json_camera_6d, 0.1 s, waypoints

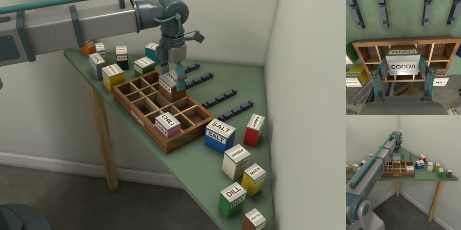R -1 -105 1039, 0 75 66, 58 54 -61, 69. Camera 711, 0 -75 -66
{"arm": {"position": [-0.001, -0.105, 1.039], "rotation": [0.812, -0.386, 0.439, 0.584, 0.538, -0.608], "gripper": 0.069}}

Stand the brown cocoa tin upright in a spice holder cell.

{"arm": {"position": [-0.001, -0.086, 1.056], "rotation": [0.812, -0.386, 0.438, 0.584, 0.537, -0.608], "gripper": 0.060}}
